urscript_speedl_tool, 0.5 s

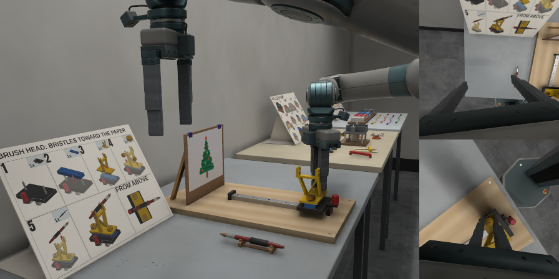R 306 331 1061, 0 100 0, 27 0 -96, 23. L -72 94 708, 0 100 0, 31 0 95, 128. Base. Camera 1214, 0 18 98, 100 3 0

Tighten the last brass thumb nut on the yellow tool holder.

speedl(in_tool([0.000, -0.001, 0.000, 0.00, 0.00, 2.08]), a=5) # right
rq_move(255) # right
speedl(in_tool([0.000, 0.000, 0.000, 0.00, 0.00, 0.00]), a=5) # left
rq_move(0) # left
set_base([0.000, 0.000, 0.000])
